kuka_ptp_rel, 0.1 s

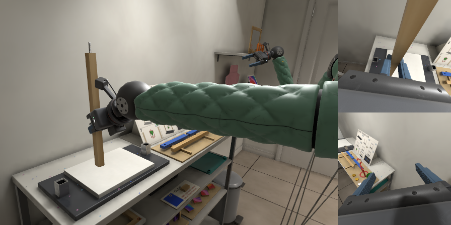R joints 9 41 41 132 -100 85 -30, 573 -514 409, 84 43 -34, 54 -76 36, 110. L joints 77 85 -84 97 -85 28 -8, 816 674 233, 80 -22 -56, -26 -97 0, 19. Torso joints 733. Base. Camera 379 1115 465, 41 -87 -28, -90 -44 6

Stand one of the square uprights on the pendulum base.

L: PTP_REL {A1 -0.39, A2 -0.19, A3 -0.21, A4 -0.50, A5 -1.88, A6 -1.57, A7 1.95}
L: GRIP(9.0)
